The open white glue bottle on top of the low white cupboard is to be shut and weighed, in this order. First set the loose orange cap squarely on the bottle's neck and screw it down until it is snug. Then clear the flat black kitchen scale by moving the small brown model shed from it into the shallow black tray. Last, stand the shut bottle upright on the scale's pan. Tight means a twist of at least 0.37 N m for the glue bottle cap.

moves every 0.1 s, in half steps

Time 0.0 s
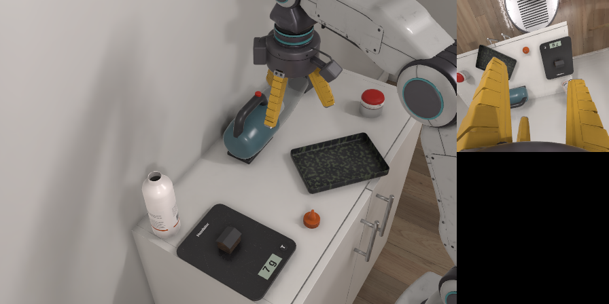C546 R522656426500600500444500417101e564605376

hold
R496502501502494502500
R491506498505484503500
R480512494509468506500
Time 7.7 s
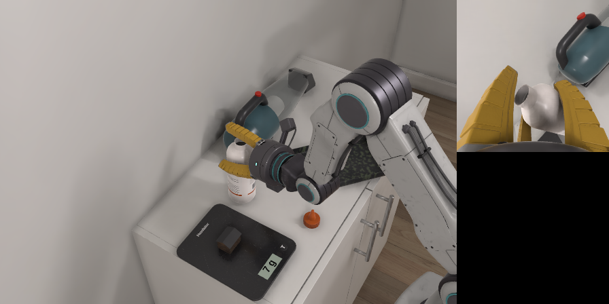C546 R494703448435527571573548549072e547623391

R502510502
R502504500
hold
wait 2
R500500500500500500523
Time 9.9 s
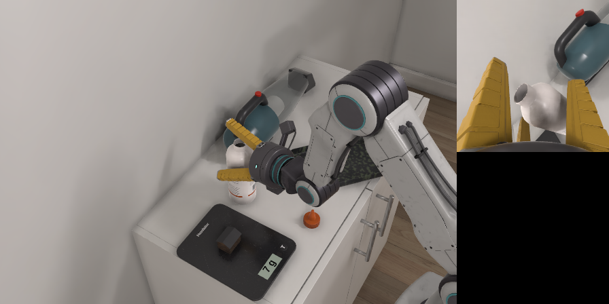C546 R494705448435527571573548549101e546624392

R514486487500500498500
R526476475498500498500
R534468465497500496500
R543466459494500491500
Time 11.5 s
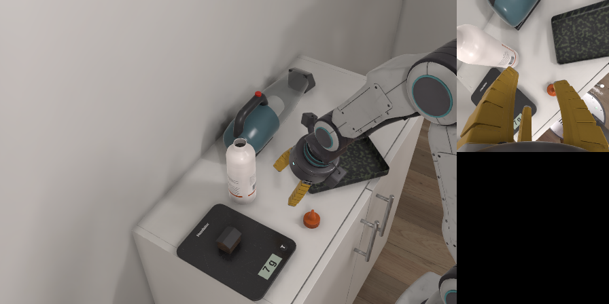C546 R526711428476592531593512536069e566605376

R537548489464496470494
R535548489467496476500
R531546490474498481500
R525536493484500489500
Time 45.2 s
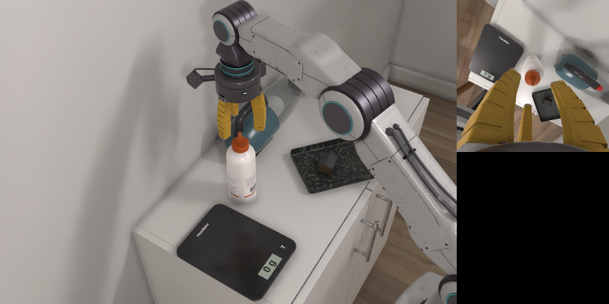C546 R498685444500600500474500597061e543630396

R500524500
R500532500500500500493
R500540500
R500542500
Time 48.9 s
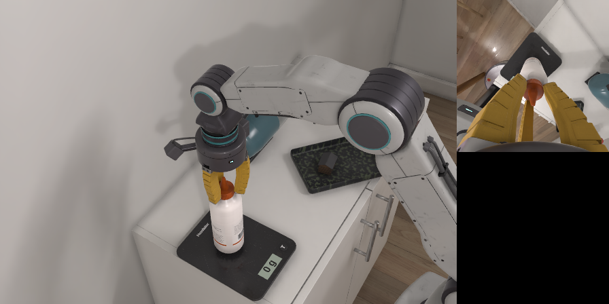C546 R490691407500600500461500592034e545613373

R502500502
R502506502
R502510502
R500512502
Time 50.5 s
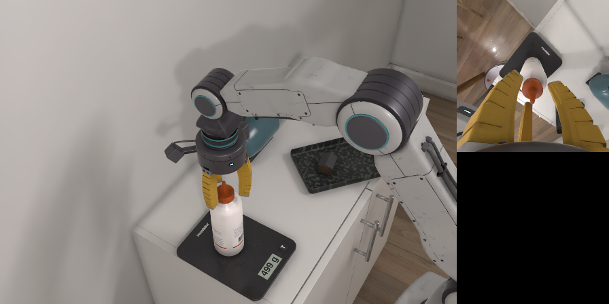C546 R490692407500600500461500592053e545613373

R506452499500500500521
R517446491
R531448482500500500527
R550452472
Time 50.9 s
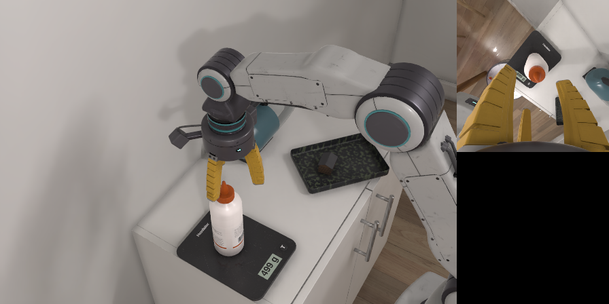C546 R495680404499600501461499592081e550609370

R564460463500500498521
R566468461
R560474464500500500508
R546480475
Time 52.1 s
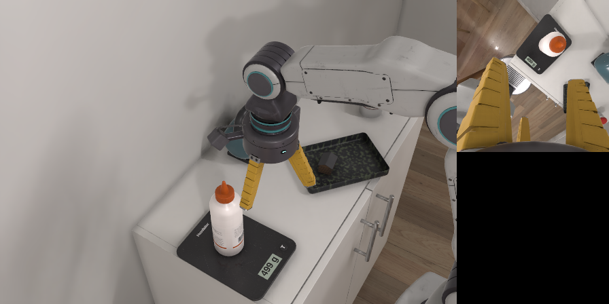C546 R511673394499600500461499592101e566600360

hold
hold
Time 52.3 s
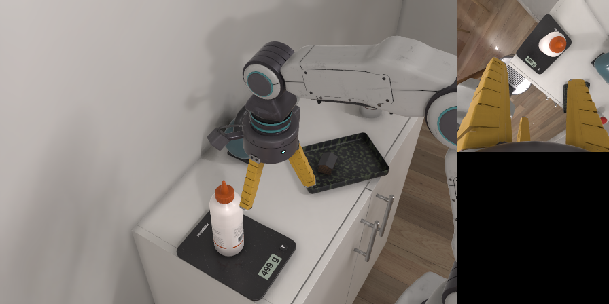C546 R511673394499600500461499592101e566600360

hold
hold
hold
hold
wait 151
done
